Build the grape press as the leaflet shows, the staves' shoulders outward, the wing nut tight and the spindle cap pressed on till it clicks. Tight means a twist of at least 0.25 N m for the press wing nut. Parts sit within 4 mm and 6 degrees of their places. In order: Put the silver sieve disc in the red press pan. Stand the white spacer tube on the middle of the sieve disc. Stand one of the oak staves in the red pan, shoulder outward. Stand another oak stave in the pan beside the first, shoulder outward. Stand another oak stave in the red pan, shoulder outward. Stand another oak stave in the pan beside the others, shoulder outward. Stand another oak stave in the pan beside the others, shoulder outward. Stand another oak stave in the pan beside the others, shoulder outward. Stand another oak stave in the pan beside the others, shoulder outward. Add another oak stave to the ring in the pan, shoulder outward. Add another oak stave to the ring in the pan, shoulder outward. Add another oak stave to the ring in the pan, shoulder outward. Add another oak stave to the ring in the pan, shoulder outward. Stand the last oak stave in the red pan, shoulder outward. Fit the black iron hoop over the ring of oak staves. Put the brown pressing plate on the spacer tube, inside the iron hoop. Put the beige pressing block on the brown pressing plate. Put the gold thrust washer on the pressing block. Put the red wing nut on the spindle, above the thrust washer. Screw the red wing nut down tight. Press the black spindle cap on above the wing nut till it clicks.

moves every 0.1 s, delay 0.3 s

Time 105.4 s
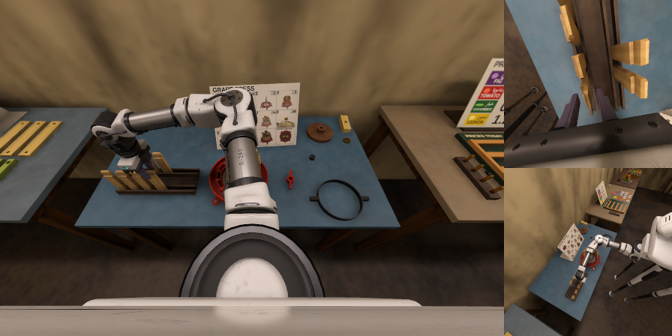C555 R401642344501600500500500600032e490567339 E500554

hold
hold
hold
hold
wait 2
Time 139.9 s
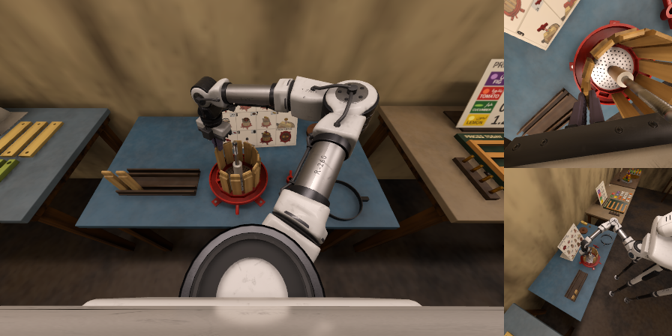C555 R467630365500600500587500450007e546556324 E500554

hold
hold
R500500500500501500525
R501499500
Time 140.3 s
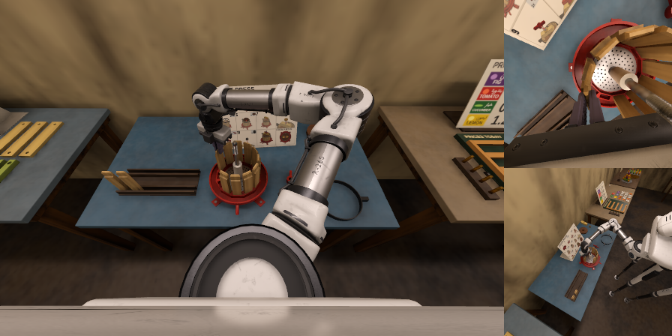C555 R467633365501600500587499450007e545557325 E500554

hold
R500497500501499500500
R499486501501498500500
R495473500500495500500
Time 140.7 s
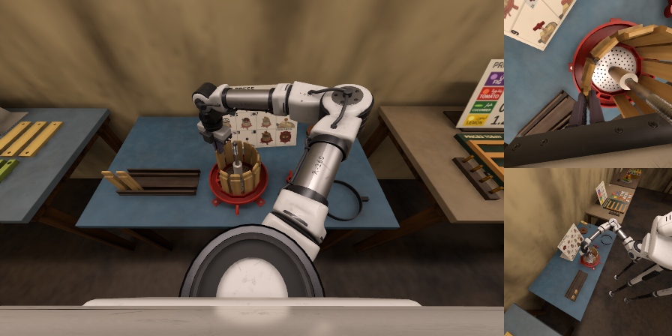C555 R467633365501600500586499449007e545557325 E500554

R483468497500486500500
R466473493500476500500
R450484488500466500500
R440494485500459500500
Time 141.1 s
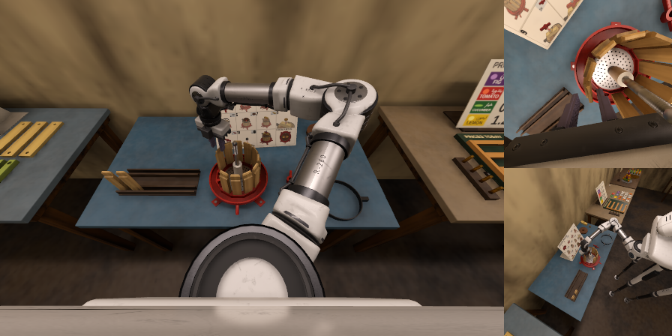C555 R465626365501600500589500453032e545554324 E500554

R436502484500455500500
R436506485500454500500
R438507487500454500500
R440506488500454500500
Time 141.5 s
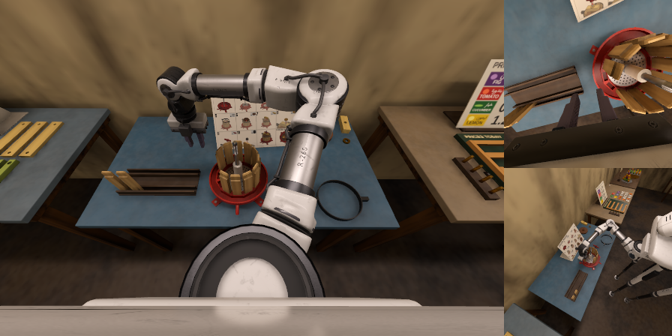C555 R445620360501600501600499501032e533553330 E500554

R441507487500454500500
R441509484500454501500
R438510483500454501500
R435509483500455500500
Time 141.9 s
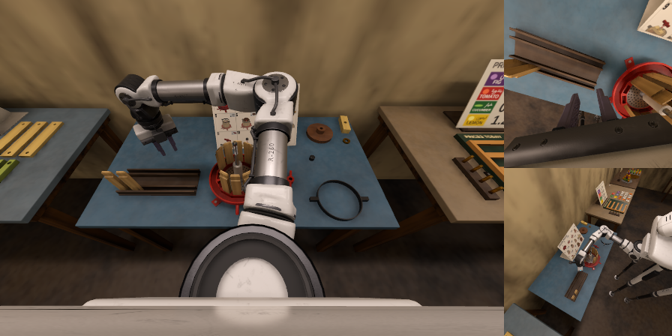C555 R418623354501600500575499567032e506559338 E500554

R433509483500457500500
R436511484500462500500
R447514488500476501500
R462515492500490501500
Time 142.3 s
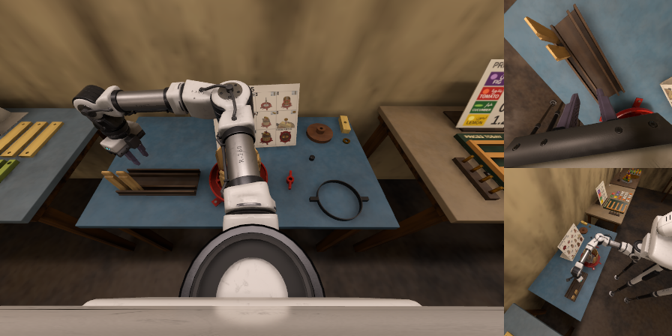C555 R392627347501600500522500598032e481564337 E500554

R480510497
hold
hold
hold
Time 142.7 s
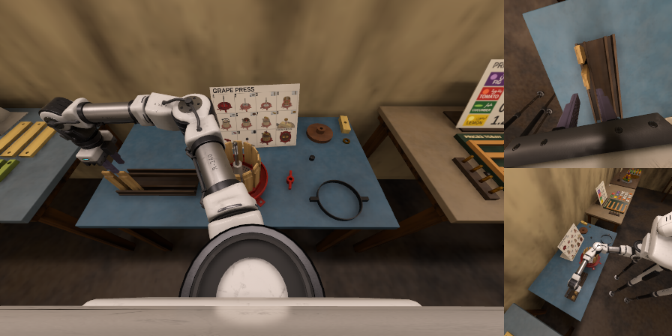C555 R376632343500600499500501600032e465568332 E500554

hold
R495513501
R491525502501500500500
R492529501
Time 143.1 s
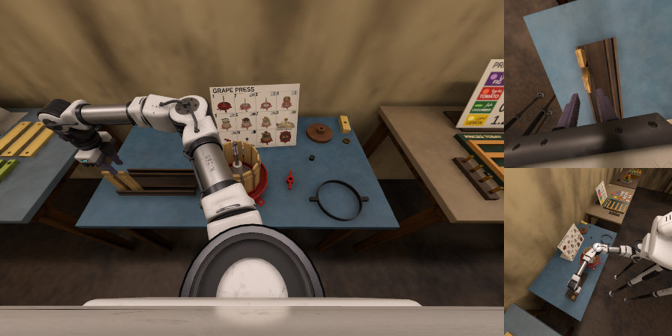C555 R376632343500600500500500600032e465568333 E500554

R496522501
R499512500
R500505501
hold
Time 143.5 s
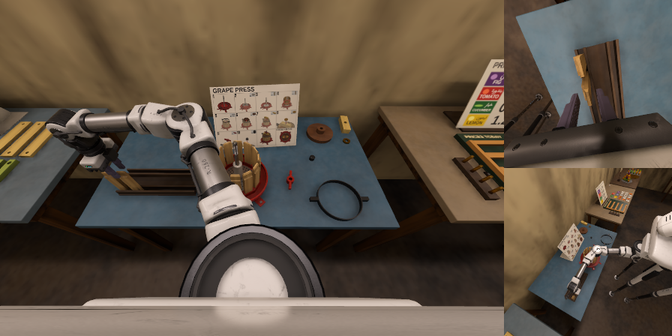C555 R373641344500600500500500600032e462573331 E500554

R500500500500501500468
hold
R500500500500500500500
R500500500
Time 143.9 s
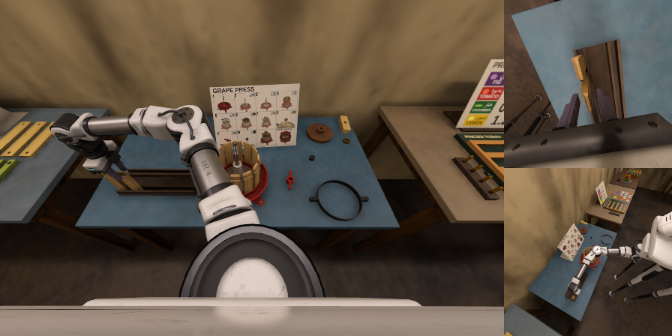C555 R373643344500600501500499600032e462574331 E500554

hold
hold
hold
hold
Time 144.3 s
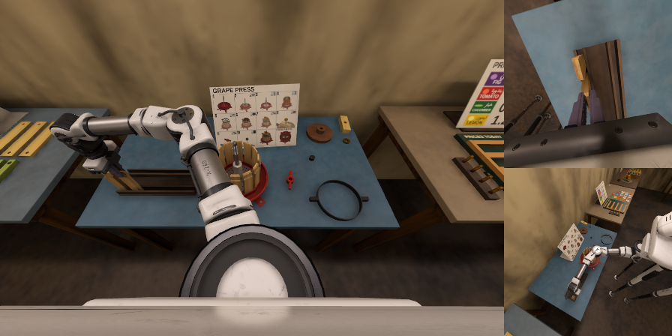C555 R373643344500600501500499600007e462574331 E500554

R499485500
R501472499500501500500
R511467500500504500500
R526475500500508500500
R545484501500514500500
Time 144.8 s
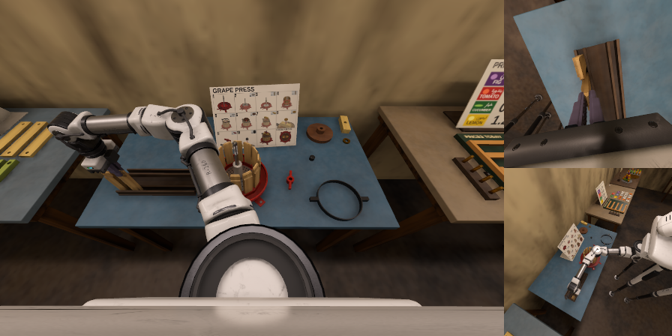C555 R373639344500600501500499600007e462573331 E500554

R561490501499519500500e562493517
R569492501499523500500e568491513
R568491501499524500500e568489507
R566491499499525499500e564489502
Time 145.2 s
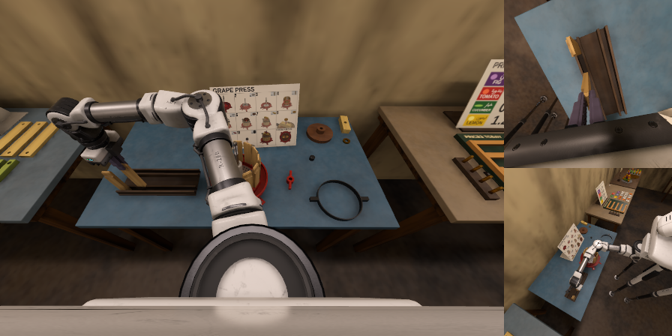C555 R389630344500600501518499598007e479566337 E500554

R566491498499526499500
R568493499499527499500
R569493502499526500500
R569493502499525500500
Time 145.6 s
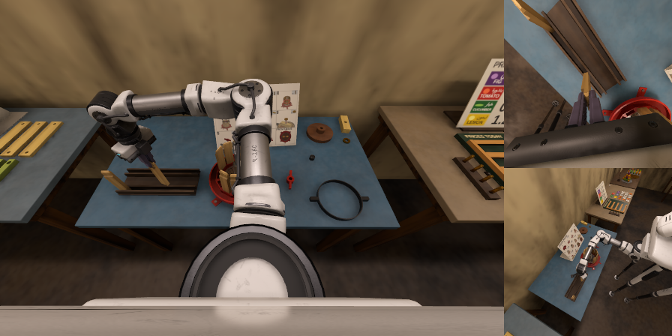C555 R412627344500600501546500589007e499562338 E500554

R569494501500524499500
R568493499500522499500
R565493498500518500500
R553499498499511500500
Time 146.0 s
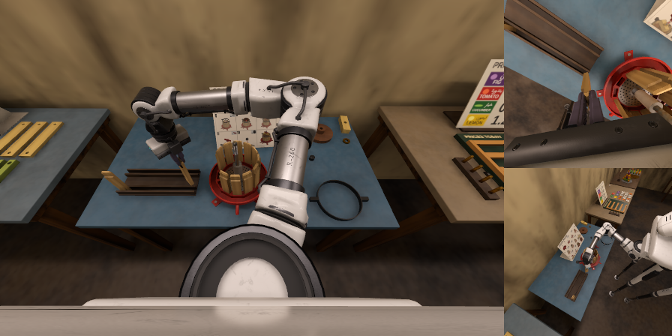C555 R443624344500600500577500564007e532557331 E500554

R538506498
R519507499
hold
hold
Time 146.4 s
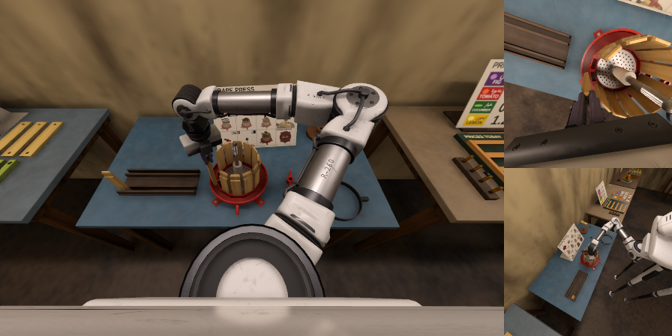C555 R464623344499600500587500550007e551556320 E500554

hold
R500504503501501500500
R500507504
R500506503
hold
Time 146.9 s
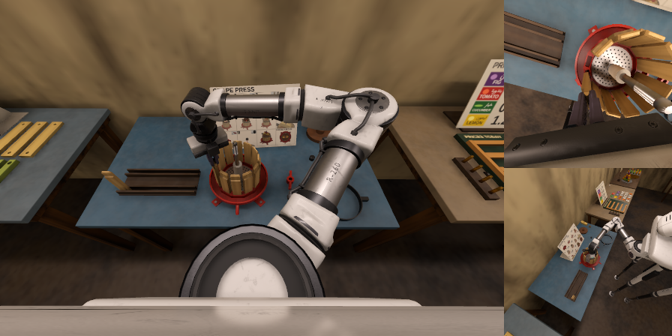C555 R466624343500600500586500550007e553556319 E500554

R500500501
hold
R500500500
R500503500
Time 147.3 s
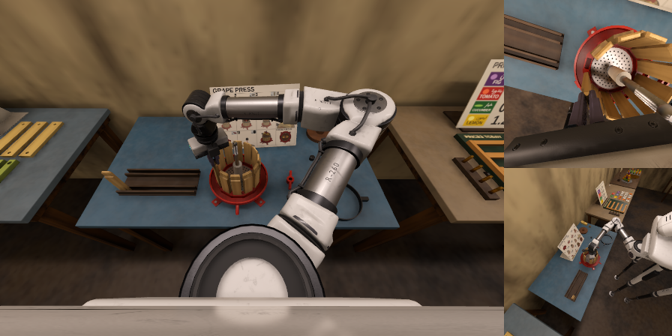C555 R466626344500600501587500550007e552557320 E500554

R500508500e499508502
R501514500
R501518499
R502521500
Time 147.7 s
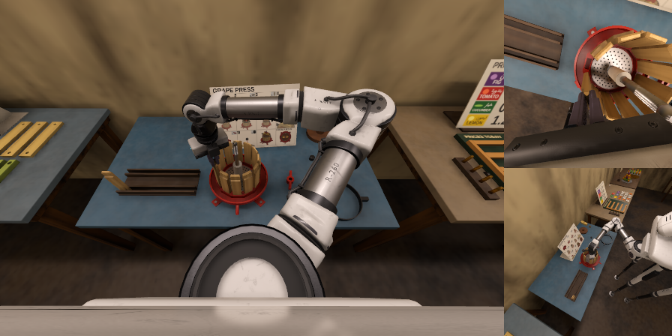C555 R466627345500600501587500550007e552558320 E500554

R501521500
hold
hold
hold
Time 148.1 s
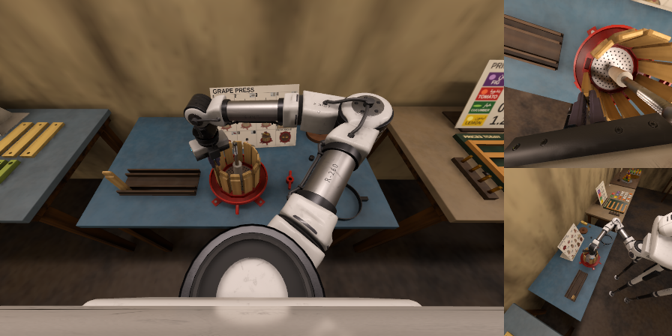C554 R466629345499600502587500550007e553560321 E500554

R500505501499500499500
R500495501
R500486500
R501478499
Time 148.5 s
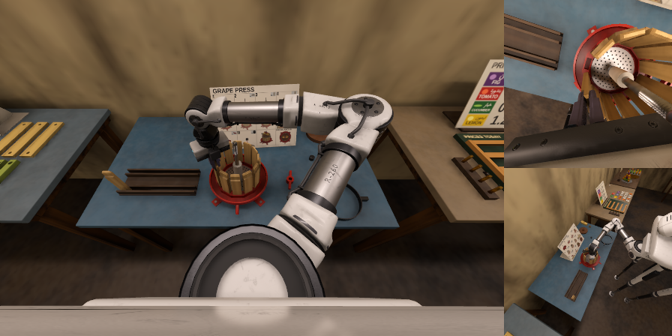C554 R466629345499600501587500550007e553559321 E500554

R501483500
hold
hold
hold
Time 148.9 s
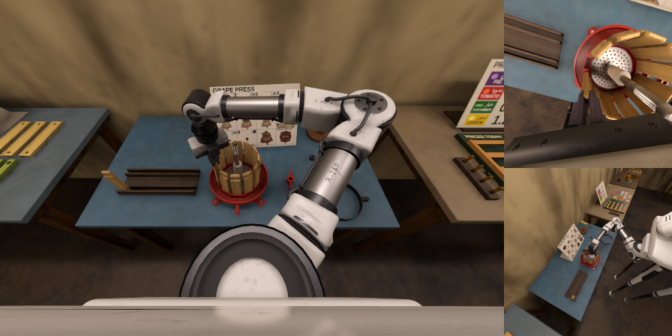C555 R466623344500600501587499550007e553556319 E500554

R500500499
hold
R500501500
R499506500499500500500
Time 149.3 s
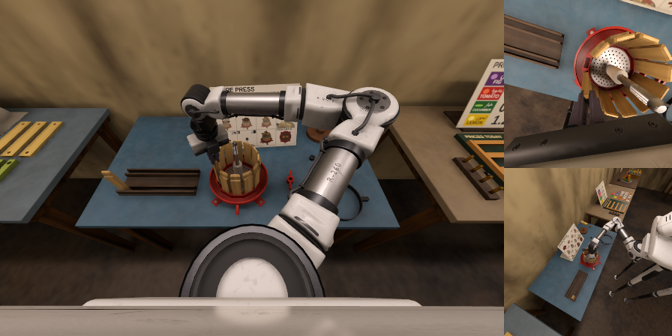C555 R466623344500600500587500550007e553556319 E500554

R499511500
R499514501499500500500
R500514501
R500513500
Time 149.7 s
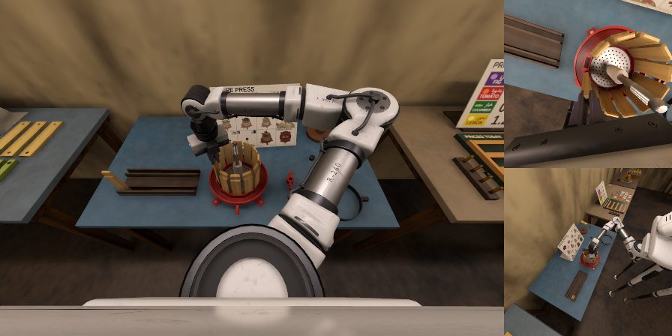C555 R466624344500600500587500550007e552557320 E500554

R501513500
R500514500
R500515500
R500510500
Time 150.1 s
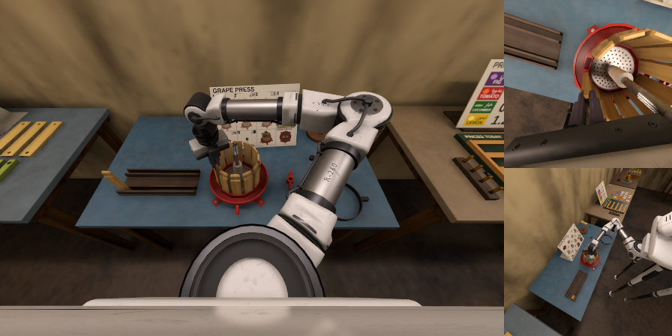C555 R466630344500600499587500550007e552559320 E500554

R500504501
hold
hold
hold
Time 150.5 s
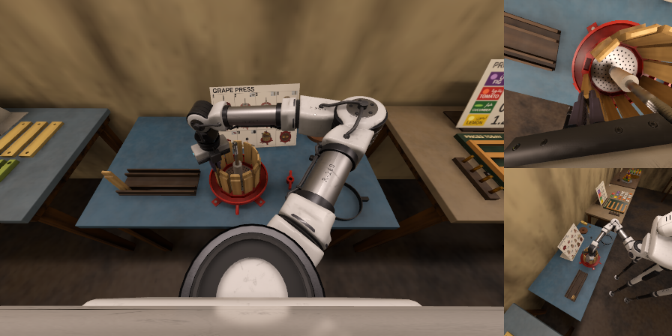C555 R466634345500600499587500550007e552561321 E500554

R500502500500500500525
R500501500
hold
R500498500
R501487500500499500500
R498474501500498500500
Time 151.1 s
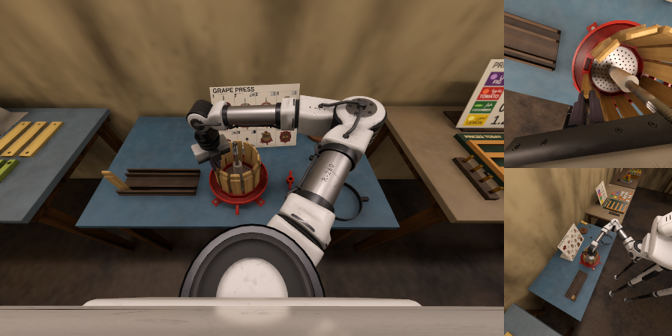C555 R466634345500600499587500550007e552561321 E500554

R486469501500495500500
R471472500500491500500
R453482499500486500500
R441491498500483500500
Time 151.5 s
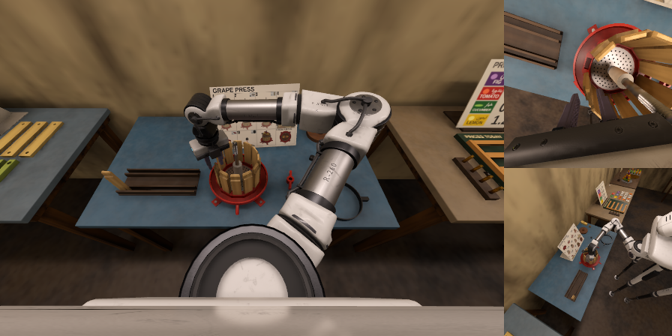C555 R464626345500600499585500552032e550557321 E500554

R435500499500481500500
R434505501501480500500
R432507500501479501500
R430507497501478501500e435512516
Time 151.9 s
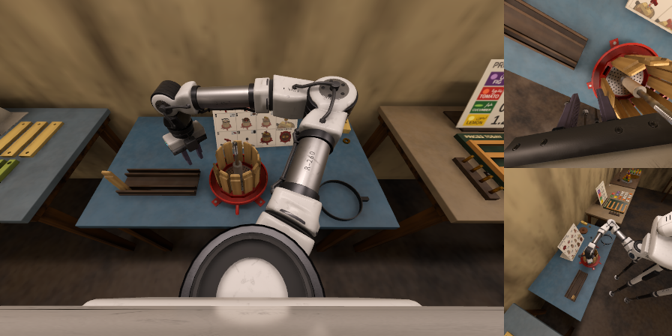C555 R443621344501600499572500570032e532556331 E500554

R431508496500478501500e435514511
R434509498500478501500e436514506
R436508501501478501500
R436507502501479501500
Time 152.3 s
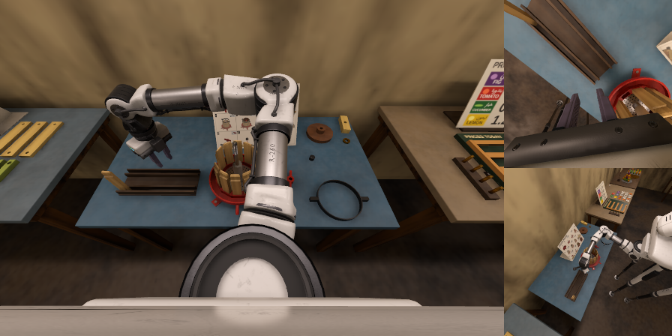C555 R416624343501600499548500588032e505560338 E500554

R434508500501480501500
R434508499500481501500
R435508498500483501500
R439508499501486501500
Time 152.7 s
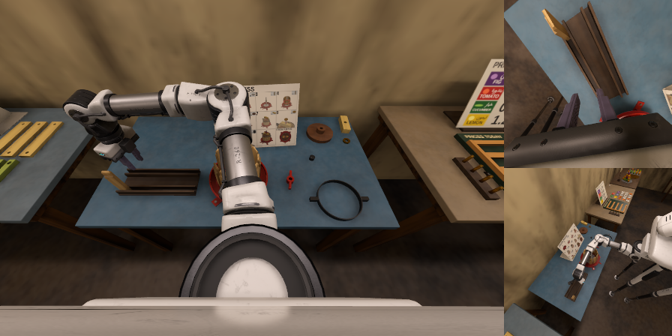C555 R390627344501600500521500598032e479564337 E500554

R451512500501492501500
R466515501
R483512502
R494505502501500500500
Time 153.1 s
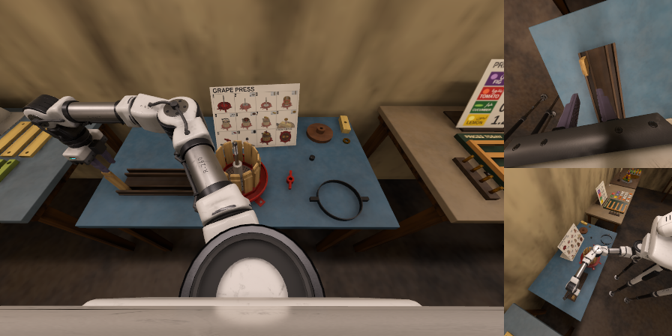C555 R366630342500600499501501600032e455569328 E500554

hold
hold
hold
hold
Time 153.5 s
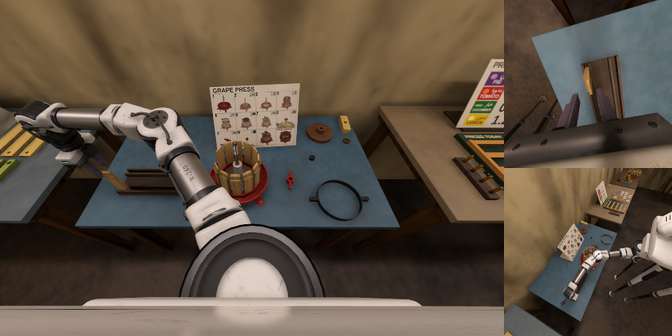C555 R361633343500600500501500600032e449571324 E500554

R496512503
R493523504500499501500
R494526503
R497517502
R499508501
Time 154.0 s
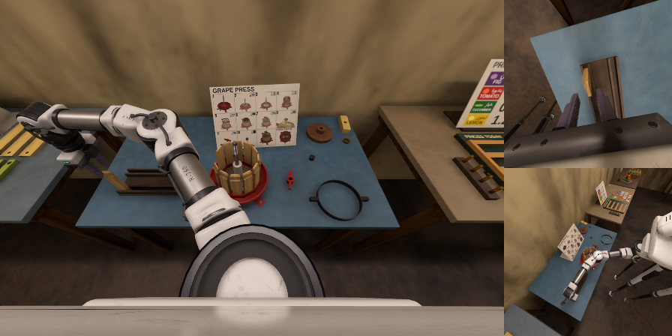C555 R360637344500600500501500600032e448573324 E500554

hold
R500501500
R500501500500500500468
hold
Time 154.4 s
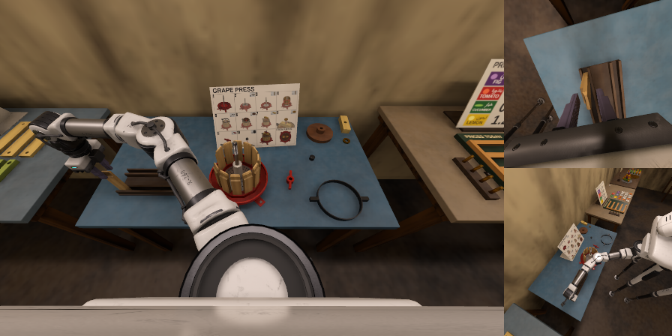C555 R359642344499600500500500600032e447575323 E500554

hold
hold
hold
hold
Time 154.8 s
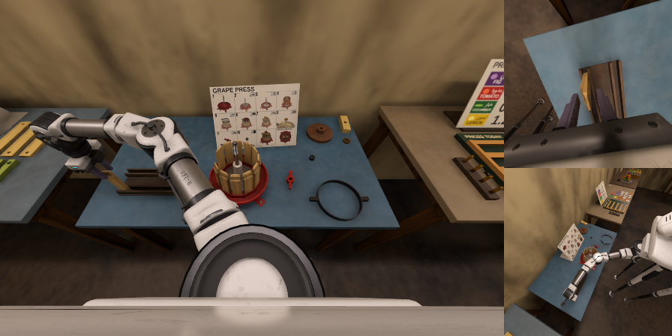C555 R359642344499600500500500600022e447576323 E500554

hold
hold
R500486501
R501473501501501500500
R509467502501505500500
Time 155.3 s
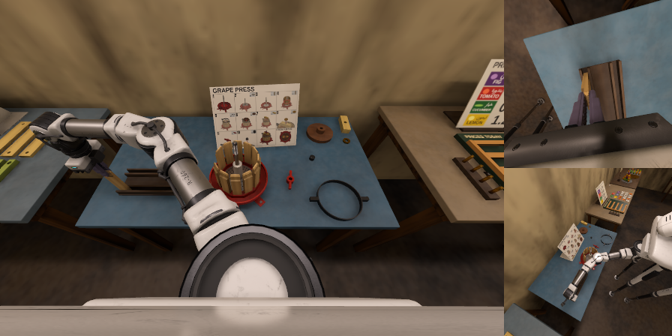C555 R359642344499600500500500600007e447576323 E500554

R522474503500510499500
R540482504499518500500
R555489503499524500500
R565492503500529500500
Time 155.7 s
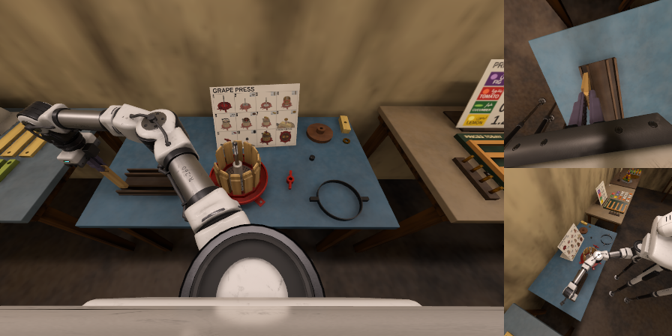C555 R361633345500600501505499600007e449571324 E500554

R569493503499531499500
R570493506499533499500
R571493508499534499500
R571492508499535500500
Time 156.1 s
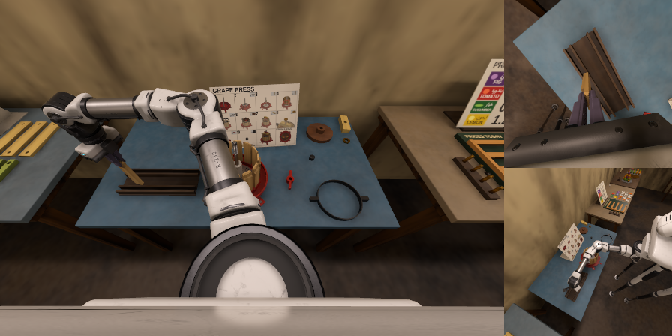C555 R387628346499600501543499591007e477564336 E500554

R570492505499535500500
R569492505499535500500e567491493
R569492506499534499500
R568494508499532499500
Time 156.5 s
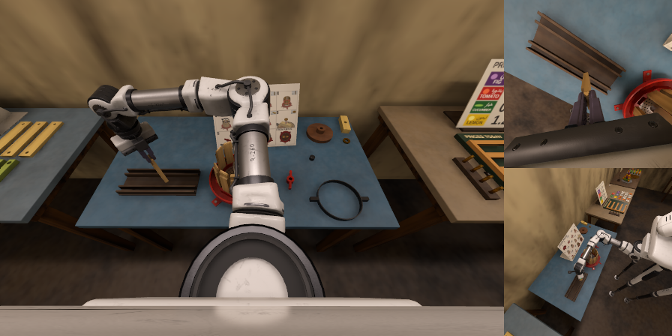C555 R415625349499600500579500561007e505559338 E500554

R567495507500530499500
R566496507500527500500
R562497507500522500500
R550502505499513500500
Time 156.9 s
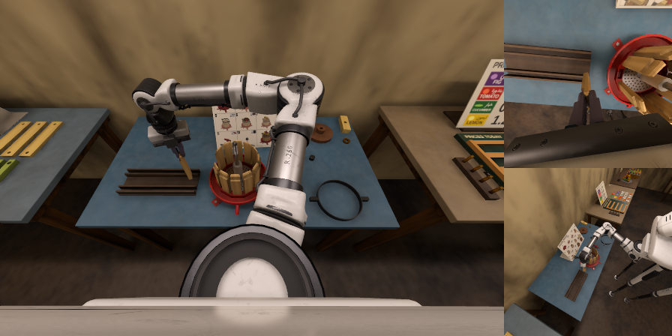C555 R442622352500600500598500521007e530555332 E500554

R535506503
R518506501500501499500
hold
hold
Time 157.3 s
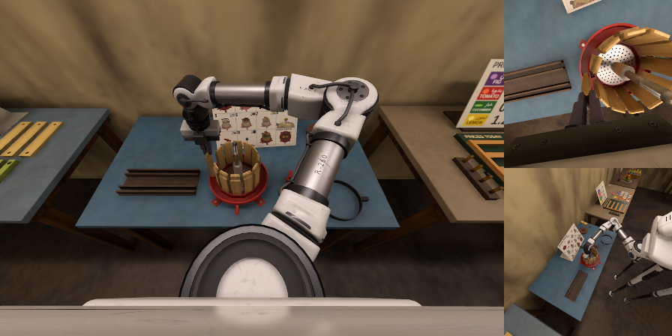C555 R461622353499600500600501500007e545554324 E500554

hold
R500505502
R500509504
R500508503501500500500
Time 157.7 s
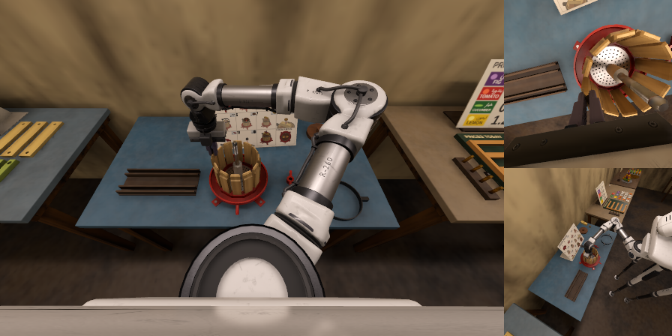C555 R464623354500600500600500500007e548554322 E500554

hold
hold
hold
R499506500500500499500
